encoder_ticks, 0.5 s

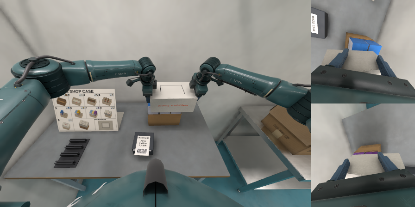R joints 84 40 -83 84 -110 77 134, 605 -220 281, 36 1 -93, -93 -2 -36, 82. L joints 96 14 -102 74 -101 72 -25, 599 41 284, 37 2 -93, 93 2 37, 82. Torso joints 473. Base. Head 0 42. Camera 113 0 648, 74 0 -67, 0 -100 0
3001,2506,1105,3005,801,2921,3568,82,3142,2204,891,2894,895,2872,1767,82,473,0,0,2048,2048,2525

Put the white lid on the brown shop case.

3002,2348,1108,2768,800,2885,3487,82,3106,2155,905,2675,923,2837,1598,82,473,0,0,2048,2050,2525
